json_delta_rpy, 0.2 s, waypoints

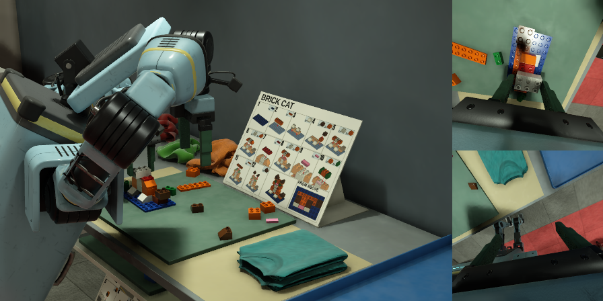R 317 -294 1139, 0 0 -100, 0 -100 0, 110. L 362 293 902, 0 0 -100, -98 -18 0, 55. Base. Camera -165 -1648 1613, 36 88 -31, 92 -38 -1

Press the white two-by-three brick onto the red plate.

{"right": {"position": {"x": 0.0, "y": 0.0, "z": 0.2}}, "left": {"position": {"x": 0.0, "y": 0.0, "z": 0.2}, "rotation": {"roll": -0.1, "pitch": 0.1, "yaw": 0.0}, "grip": 0.51}, "base": {"forward": 0.1, "left": 0.1, "turn_left": 0.0}}
